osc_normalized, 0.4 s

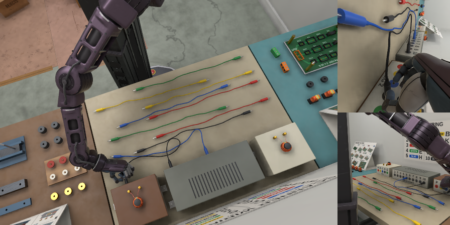R 81 -618 42, 45 -61 -65, 80 60 -1, 8, tips 15 24 91, 15 54 91, 6 37 62, -8 34 55, -17 33 50. Base. Camera 299 -653 965, -12 34 -93, 98 21 -5

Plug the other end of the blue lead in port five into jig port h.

[-0.061, 0.082, 0.112, 0.033, -0.016, -0.262, 0.79, 0.000, 0.000, 0.000, 0.000, 0.000, 0.000, 0.000, 0.000, 0.000, 0.000, 0.000, 0.000, 0.000, 0.000, 0.000, 0.000, 0.000, 0.000]
